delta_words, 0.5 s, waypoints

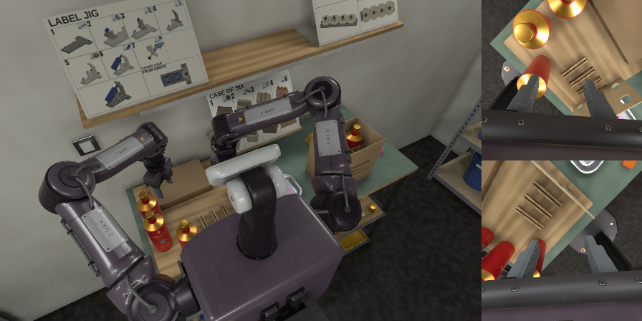R -77 874 683, 0 100 0, 95 0 -31, 61. L -311 872 653, 0 100 0, 30 0 95, 60. Base. Camera 1214, -3 75 67, 100 4 0

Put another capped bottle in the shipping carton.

R right 1 near 1 tipaway 0 L right 1 tipaway 0 B500591501
